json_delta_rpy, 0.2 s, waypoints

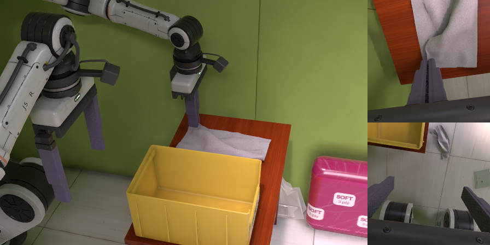R 371 32 553, 0 0 -100, 0 -100 0, 128. L 463 431 382, 1 8 -100, -6 -99 -9, 2. Camera 752 -518 1107, -26 76 -59, 96 28 -6

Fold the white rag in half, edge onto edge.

{"left": {"position": {"x": -1.0, "y": 0.3, "z": -4.5}, "rotation": {"roll": -0.2, "pitch": 0.1, "yaw": 0.0}, "grip": 0.00}}
